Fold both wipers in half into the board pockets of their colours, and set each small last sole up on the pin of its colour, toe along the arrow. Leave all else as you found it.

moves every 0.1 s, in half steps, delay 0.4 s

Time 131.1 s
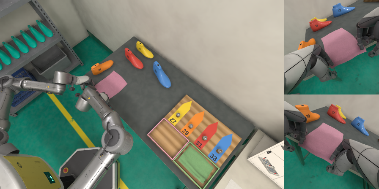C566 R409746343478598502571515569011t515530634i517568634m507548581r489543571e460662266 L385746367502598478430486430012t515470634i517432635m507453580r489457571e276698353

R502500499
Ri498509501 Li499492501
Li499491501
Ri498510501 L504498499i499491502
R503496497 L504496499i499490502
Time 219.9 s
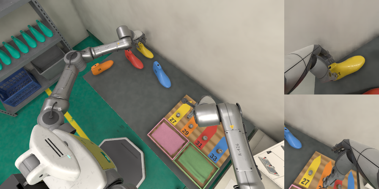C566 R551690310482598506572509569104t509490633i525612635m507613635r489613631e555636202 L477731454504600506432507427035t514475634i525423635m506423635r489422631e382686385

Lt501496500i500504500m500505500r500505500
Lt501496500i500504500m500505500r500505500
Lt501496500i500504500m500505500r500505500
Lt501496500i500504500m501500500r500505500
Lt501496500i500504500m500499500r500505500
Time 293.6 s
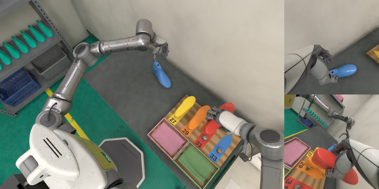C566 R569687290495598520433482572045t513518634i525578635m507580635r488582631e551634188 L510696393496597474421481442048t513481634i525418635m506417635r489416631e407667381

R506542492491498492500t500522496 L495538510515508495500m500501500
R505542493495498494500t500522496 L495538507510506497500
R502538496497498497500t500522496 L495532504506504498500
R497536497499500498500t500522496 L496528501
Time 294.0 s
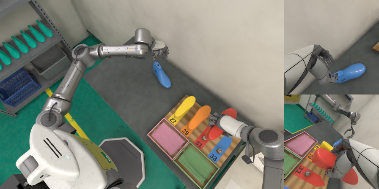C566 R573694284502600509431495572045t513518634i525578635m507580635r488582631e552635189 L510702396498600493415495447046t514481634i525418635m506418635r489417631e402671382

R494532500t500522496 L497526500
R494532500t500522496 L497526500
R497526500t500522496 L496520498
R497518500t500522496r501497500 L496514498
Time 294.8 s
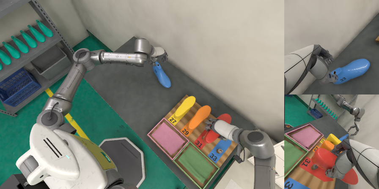C566 R575712283505600505430500571045t513518634i525578635m507580635r488582631e554640191 L510716398500600500413500451046t513481634i525418635m506419635r489417631e399680383

Rt500522496
Rt500522496
Rt500522496
R497492500t500521496
Rt500521496
Rt500522496
Rt500522496
Rt500522496
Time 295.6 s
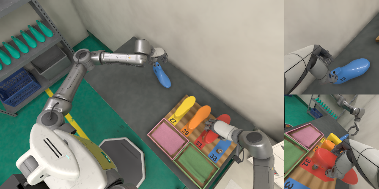C566 R574713283505600505430500571045t513518634i525578635m507580635r489582632e554640191 L510717398500600500413500451046t513481634i525418635m506419635r489417631e399681383

R497496500t500522496
R497498500500500497500t500522496
R496500501502502496500t500521496
R496502501t500521496
R496504501502502499500t500522496 L496498498
R497504500t500522496
R497502500t500522496
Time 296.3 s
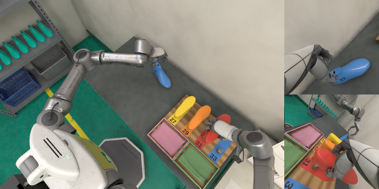C566 R575713283506600505430501572045t513518634i525578635m507581635r489582632e554640190 L510717398500600500413500451046t513481634i525418635m506419635r489417631e399681383

R496500498t500521496
R494500500t500522496
R497500500t501522496
R497500500t501522496
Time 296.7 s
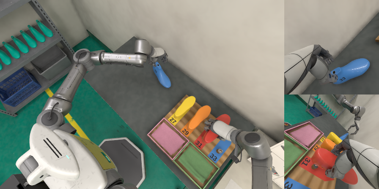C566 R575714283507600506431501572045t513518634i525578635m507581635r489582632e554641190 L510717398500600500413500451046t513481634i525418635m506419635r489417631e399681383

R497500500t501521496
Rt501521496
R497498500t501522496
Rt501522496
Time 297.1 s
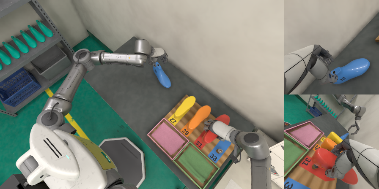C566 R575716283507600506431500572045t513518634i525578635m507581635r489583632e555641190 L510717398500600500413500451046t513481634i525418635m506419635r489417631e399681383

Rt501522496r499496499
Rt501521496
Rt501522496
R496498498t501522496
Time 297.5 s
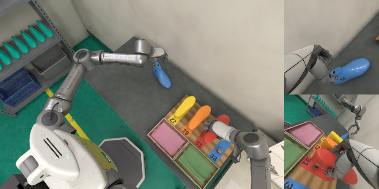C566 R575716283507600506431500572045t513518634i525578635m507581635r489583632e555641191 L510717398500600500413500451046t513481634i525418635m506419635r489417631e399681383

R496502498t501522496
R497504500t501522496
R497504500t501522496
R497504500502500499500t501522496
R496504498t501522496
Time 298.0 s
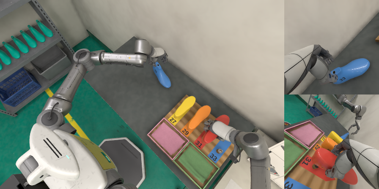C566 R574717283507600506431500572045t513518634i525578635m507580635r488582631e555642190 L510717398500600500413500451046t513481634i525418635m506419635r489417631e399681383

R496504498t501522496
R497504500t501522496
R497502500t501522496
R497500500t501522496
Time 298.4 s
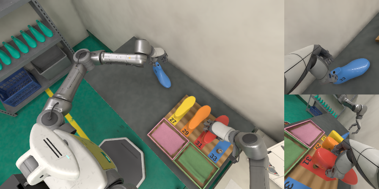C566 R575719283507600506431500572045t513518634i525578635m507580635r488582631e555642191 L510717398500600500413500451046t513481634i525418635m506419635r489417631e399681383

R497500500t501522496
R497500500t501522496
R497502500t501522496m499494499r501496499
R497504500t501522496e502496512
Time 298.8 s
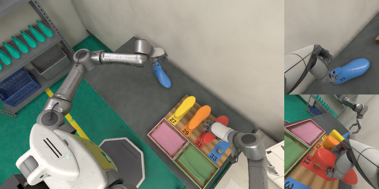C566 R575721283507600507431500572045t513518634i525578635m507580635r488582631e555643191 L510717398500600500413500451046t513481634i525418635m506419635r489417631e399681383

Rt501522496
Rt501522496r500497499
Rt501522496
Rt501522496
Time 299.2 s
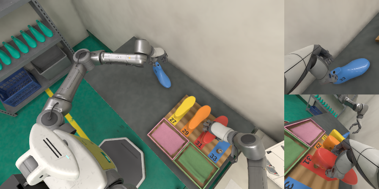C566 R574721283507599507431500572045t513518634i525578635m507580635r489582631e555643191 L510717398500600500413500451046t513481634i525418635m506419635r489417631e399681383

R496502498t501521496 L497500500
R496498498t501521496 L497506500503500500500
R496496498t501522496 L497512500
Rt501522496 L499514498
Rt501521496 L497512500
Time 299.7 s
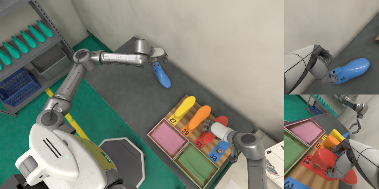C566 R575721283508599507431500572045t513518634i525578635m506580635r489582631e555642191 L510717398500600500413500451046t513481634i525418635m506419635r489417631e399681383

Rt501521496 L497510500
Rt501520496i499491498 L497510500r500501500
Rt501518497i499492499r500498500 L497510500t500499500e502502499
Rt500512498i499495499m500496499 L496510501
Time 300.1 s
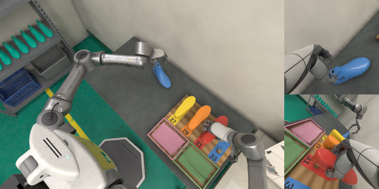C566 R574721283507600507431500572045t513518634i525578635m506580635r489582631e555642191 L510720398500600501413500451046t513481634i525418635m506419635r489417631e399683383

Rt500503500i500498500m500499500r500499500 L494510500
Rt500499500i501500500m500501500r500500499 L496512498
Ri500501500r500501500 L497510500
R497496500 L498510501i500501500m500501500
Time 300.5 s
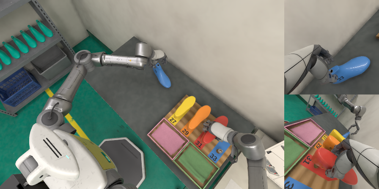C566 R574721283507600507431500572046t513518634i525579635m506581636r489583631e555642191 L510722398500600501413500451045t514480634i525418635m506419635r489418631e399683383

R497492500t500501500r500501500 L497510500t500497500i500502500
R497488500t500498500i500502500m500502500r500502500 L497510500t500493499i499504499m500502499r500501500
R497488500t499495500i500507500m500507500r500506500 L497510500t500500501i500501500m501500500
R497484500t500498500i500505500m500503500r500502500 L497508500m500500501
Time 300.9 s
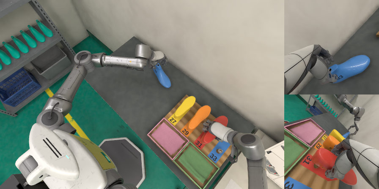C566 R574721283507599507431500572049t513516634i525580636m506582636r489584631e555642191 L510725398500600501413500451045t514480634i525418635m506419635r489418631e399685382

R497474500t500497500i500506500m500504500r500504500 L497506500t499503501m500500501
R497466500t500499500i500503500 L497504500
R497460500t499496500i500505500m500505500r500506500
R497460500t500499500i500502500m500502500r500503500 L496500501
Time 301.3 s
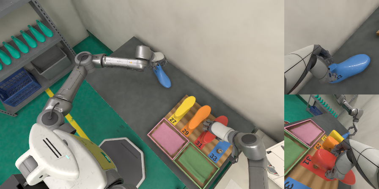C566 R574719283507599507431500572056t512513634i525584636m506586636r489588631e555642191 L510728398500600501413500451040t514477634i525421635m507420635r489419631e399686382

R497460500t499496500i500504500m500504500r500505500 L497502500
R497464500t499495500i500506500m500505500r500505500 L497502500
R497478500t499496500r500504500
Rt500499500r500501500
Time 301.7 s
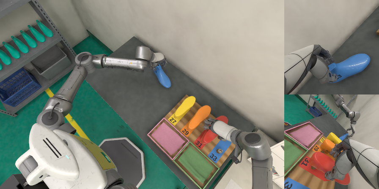C566 R574712283508599507431500572064t512510634i525590636m506590636r489592631e554640190 L510729398500600501413500451043t514479635i525420635m507420636r489419631e399687382

hold
hold
hold
hold
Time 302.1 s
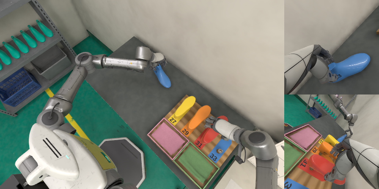C566 R574706283508599507431500572073t511506634i525596636m506595636r489597631e553638189 L510729398500600501413500451043t514479635i525420635m507420636r489419631e398688382

R497500500
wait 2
Lt500498500m500501500
Lt501495500i500504500m500505500r500504500
Lt501494500i500505500m500506500r500505500
Lt501494500i500505500m500506500r500505500
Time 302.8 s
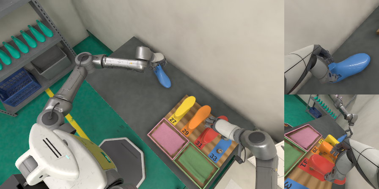C566 R575707283507599507431500572073t511506634i525596636m506595636r489597631e553638189 L510729398500600501413500451042t514479635i525420635m507420636r489419631e398687382

Lt501495500i500505500m500506500r500505500
Lt501495500i500505500m500501500r500505500
Lt500500499i500505500r500505500
Lt500498499i500501500m500503499r500505500
Lt502483495i499508497m500508497r500502499
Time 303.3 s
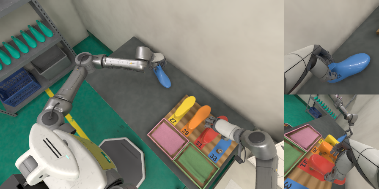C566 R575707283507599507431500572073t511506634i525596636m506595636r489597631e553638189 L510729398500600501413500451030t515472635i525425635m507426636r489424631e398687382

Lt503469490i498515495m500511496r500504499
Lt504461484i498520493m499513495r500505498
Rt500499500i500501500m500502500r500501500 Lt504463485
R497494500t500498500 L497496500t504464485
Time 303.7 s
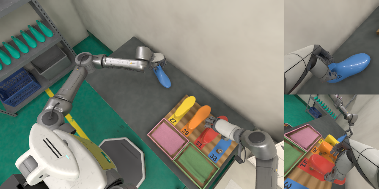C566 R575707283507599507431500572073t511506634i525596636m506595636r489597631e553638189 L510729398500600501413500451027t515471634i525429635m507427636r489429631e398687382

R497486500 L499488498503500500500t504464485
R496478498t500498500i500502500m500502500r500502500 L499476498505500503500t504464485i497519493
R496472498501500502500 L499464496510500505500t504464485
R497468497503500503500 L499456493514500507500t504464485
R499468498505500503500 L499450490516500507500t504464485
